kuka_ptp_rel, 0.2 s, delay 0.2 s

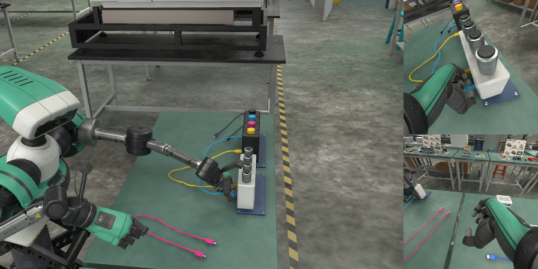R joints 70 96 -30 121 102 -62 53, 491 -294 1046, 11 53 -84, 98 -21 0, 19, tips 17 23 106, 17 71 107, 6 44 74, -10 41 66, -22 39 60. L joints 98 2 -77 42 38 -102 134, 726 121 856, 36 -2 -93, 6 -100 5, 1, tips 15 -35 106, 19 -57 108, 6 -45 63, -10 -43 56, -22 -42 51. Torso joints 148. Base. Camera 795 -1056 1754, -13 87 -48, 99 13 -3

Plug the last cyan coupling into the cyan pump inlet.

R: PTP_REL {A1 0.02, A2 0.09, A3 -0.01, A4 0.05, A5 0.07, A6 0.04, A7 -0.01}
L: PTP_REL {A1 0.00, A2 0.11, A3 0.01, A4 0.23, A5 0.01, A6 -0.09, A7 0.07}
L: GRIP(2.6)
L: SET_thumb({thumb_x -2.0, thumb_y 6.0, thumb_z 2.0})
L: SET_index({index_x -1.5, index_y -6.4, index_z 3.1})
